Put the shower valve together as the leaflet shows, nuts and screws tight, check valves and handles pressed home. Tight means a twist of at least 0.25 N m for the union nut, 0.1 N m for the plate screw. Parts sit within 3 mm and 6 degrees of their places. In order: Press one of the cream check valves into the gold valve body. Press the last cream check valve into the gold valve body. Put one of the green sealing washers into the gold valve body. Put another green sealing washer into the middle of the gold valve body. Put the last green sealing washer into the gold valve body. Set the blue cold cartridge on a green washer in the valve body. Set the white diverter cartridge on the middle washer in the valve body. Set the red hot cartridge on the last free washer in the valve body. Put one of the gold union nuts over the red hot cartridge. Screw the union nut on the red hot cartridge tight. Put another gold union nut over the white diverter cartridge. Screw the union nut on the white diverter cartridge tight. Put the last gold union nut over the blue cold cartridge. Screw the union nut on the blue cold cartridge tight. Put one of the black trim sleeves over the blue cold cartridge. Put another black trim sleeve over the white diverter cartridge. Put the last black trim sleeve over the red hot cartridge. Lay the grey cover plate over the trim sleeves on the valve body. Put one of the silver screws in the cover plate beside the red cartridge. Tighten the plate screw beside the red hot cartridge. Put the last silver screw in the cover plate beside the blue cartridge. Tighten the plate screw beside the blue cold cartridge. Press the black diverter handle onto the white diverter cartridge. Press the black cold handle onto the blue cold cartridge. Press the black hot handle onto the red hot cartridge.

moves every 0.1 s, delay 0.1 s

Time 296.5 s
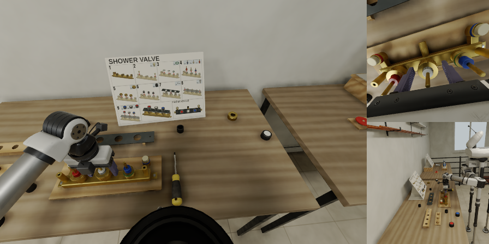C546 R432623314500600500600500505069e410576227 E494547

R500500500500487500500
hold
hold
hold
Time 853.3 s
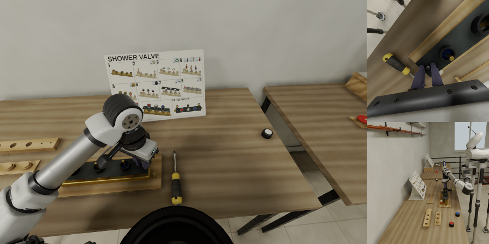C546 R468617314500600501410499543016e409593255 E494547

R500500500500484500500
R500500500500473500500
R500500500500468500500
R500500500500467500500
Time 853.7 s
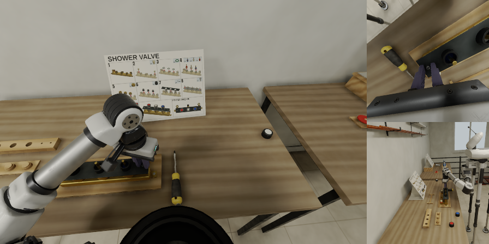C546 R468617314499600500402499519016e409592255 E494547

R500500500500467499500
R500500500500467499500
R500500500500467500500
R500500500500467500500
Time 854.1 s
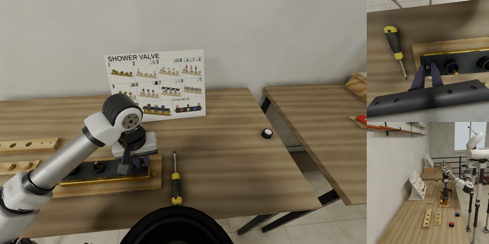C546 R468617314500600500404500473016e408589254 E494547

R500500500500467500500
R500500500500466500500
R500500500500466500500
R500500501501467500500
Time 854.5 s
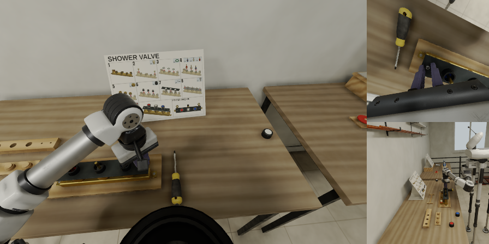C546 R468617314499600500426500432016e408585253 E494547

R500500500501467500500
R500500500500467500500
R500500500500467499500
R500500500500467499500
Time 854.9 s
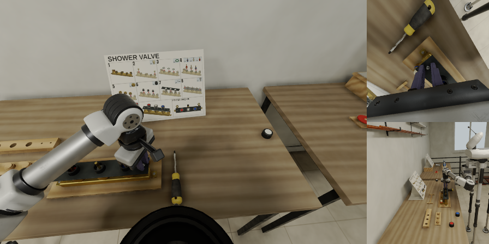C546 R468617314499600500464500407016e408582251 E494547

R500500500500467500500
R500500500500467500500
R500499500500467500500
R500499500500467500500
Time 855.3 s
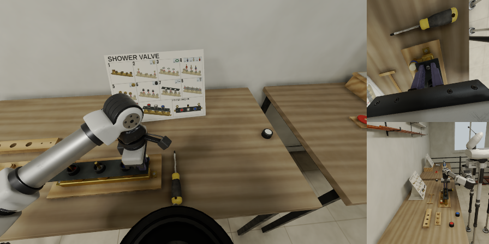C546 R468617314500600500510500400016e407578250 E494547

R500500500500467500500
R500500500501467500500
R500500500501466499500
R500500500500467499500
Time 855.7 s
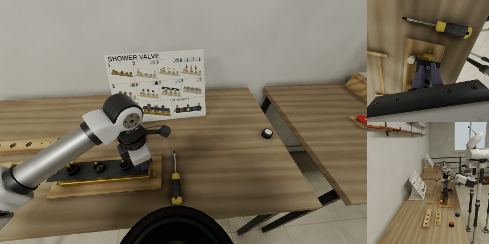C546 R468617314500600501553501415016e407574249 E494547

R500500500500467500500
R500500500500467500500
R500500499500470500500
R500500500500482500500
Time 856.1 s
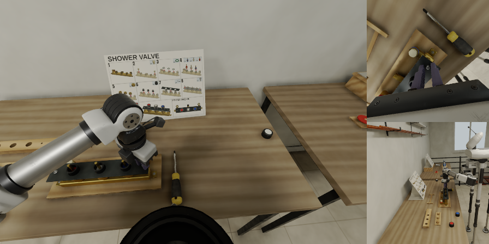C546 R468617314500600500586500448016e408570248 E494547

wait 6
R500500500500500500484
hold
hold
hold
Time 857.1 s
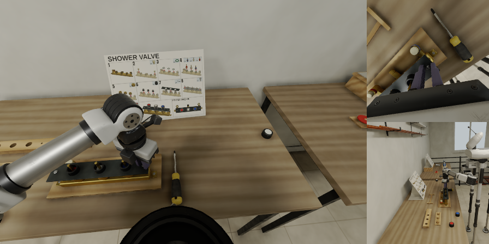C546 R468617314500600500590501457016e408568247 E494547

hold
hold
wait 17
R500500500500503500500
R500500500500512500500
